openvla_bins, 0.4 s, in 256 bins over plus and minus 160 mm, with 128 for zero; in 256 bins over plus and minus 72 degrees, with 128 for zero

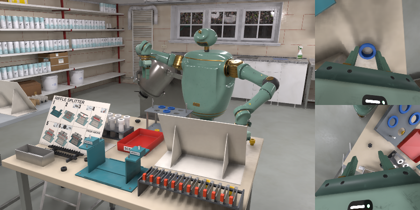R -83 -200 1906, 0 96 27, 39 25 -89, 62. L 449 249 1485, -1 96 27, 47 24 -85, 49. Base. Camera 663, 1 -96 -27

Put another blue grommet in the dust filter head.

128 128 128 128 128 128 143 128 110 123 128 128 128 100 128 128 128
